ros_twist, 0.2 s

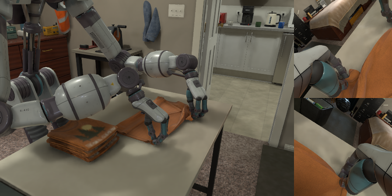R 610 -130 20, 0 0 -100, 98 -22 0, 0, tips 20 54 151, 28 69 154, 6 66 152. L 723 131 21, 2 -2 -100, -72 69 -3, 0, tips 24 -52 151, 32 -70 154, 5 -67 153. Base. Camera 829 -878 515, -30 87 -39, 94 33 1

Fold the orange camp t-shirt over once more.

right_twist: {linear: {x: 0.001, y: 0.000, z: 0.016}, angular: {x: -0.01, y: -0.05, z: 0.00}}
right_gripper: {position: 0.000}
right_thumb: {thumb_x: 0.000, thumb_y: 0.000, thumb_z: 0.000}
right_index: {index_x: 0.000, index_y: 0.000, index_z: 0.000}
right_middle: {middle_x: 0.000, middle_y: 0.000, middle_z: 0.000}
left_twist: {linear: {x: 0.009, y: -0.001, z: 0.045}, angular: {x: 0.00, y: 0.00, z: 0.06}}
left_gripper: {position: 0.000}
left_thumb: {thumb_x: 0.003, thumb_y: -0.006, thumb_z: -0.004}
left_index: {index_x: 0.000, index_y: 0.006, index_z: 0.000}
left_middle: {middle_x: 0.000, middle_y: 0.000, middle_z: 0.000}
cmd_vel: {linear: {x: 0.000, y: 0.000}, angular: {z: 0.00}}
